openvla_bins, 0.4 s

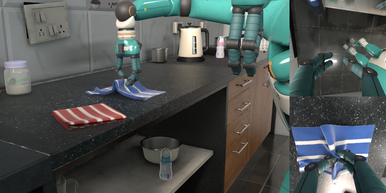R -56 -52 1093, 3 97 22, 88 8 -48, 0, tips 0 -9 145, 12 4 147, -12 3 146. L 172 -56 526, 4 93 35, 52 -32 79, 24, tips 0 21 145, 12 -20 146, -12 -20 146. Camera 1078, -1 -97 -22

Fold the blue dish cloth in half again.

104 80 130 134 125 140 0 128 128 128 128 128 128 128 128 128 128 128 128 128 128 128 49 128 128 128 128 128 128 128 128 128
